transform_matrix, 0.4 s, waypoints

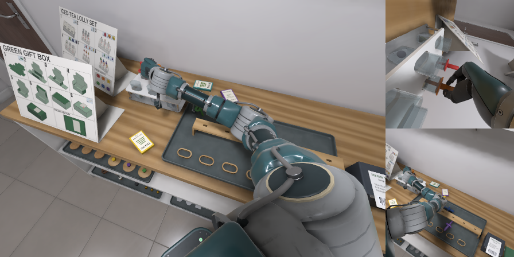R 741 -286 1008, 57 -69 -45, 79 61 5, 5, tips 16 31 125, 16 57 126, 7 44 63, -10 43 56, -22 41 51. Base. Head -34 54. Camera 114 -45 1479, 48 -33 -82, -57 -82 0
matrix: -0.242 0.788 0.566 0.741 0.379 0.614 -0.692 -0.286 -0.893 0.047 -0.447 1.008; gripper: 0.005; thumb: 0.016 0.031 0.125; index: 0.016 0.057 0.126; middle: 0.007 0.044 0.063; ring: -0.010 0.043 0.056; little: -0.022 0.041 0.051
base: 0.000 0.000 0.000
head: -0.601 0.950

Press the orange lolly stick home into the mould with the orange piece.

matrix: -0.237 0.788 0.568 0.739 0.366 0.615 -0.699 -0.285 -0.900 0.042 -0.434 1.004; gripper: 0.000; thumb: 0.018 0.040 0.122; index: 0.017 0.049 0.124; middle: 0.007 0.044 0.064; little: -0.022 0.041 0.052
